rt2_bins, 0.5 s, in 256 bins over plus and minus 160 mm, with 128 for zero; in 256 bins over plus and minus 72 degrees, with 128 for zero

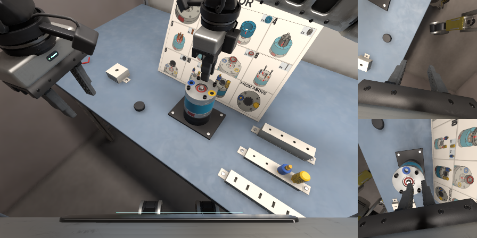R 426 -73 165, 0 0 -100, 87 -50 0, 20. L 313 199 195, 0 0 -100, -93 36 0, 50. Base. Head 0 57. Camera 110 0 441, 54 0 -84, 0 -100 0

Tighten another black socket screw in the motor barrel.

0 117 112 118 128 128 135 209 128 128 128 128 128 128 139 128 128 128 128 128
